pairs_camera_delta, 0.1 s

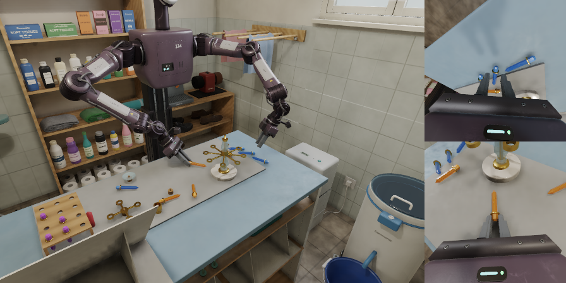R -116 94 1203, 67 70 23, -21 48 -85, 14. L 235 10 1278, -42 81 41, 9 49 -87, 24. Base. Camera 1521, 1 -87 -49

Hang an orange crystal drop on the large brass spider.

R: position x=+0 y=-1 z=+0 rotation rx=+0.0 ry=+0.0 rz=-0.1 grip=-7 | base forward=+0 left=+0 turn_left=+0.0
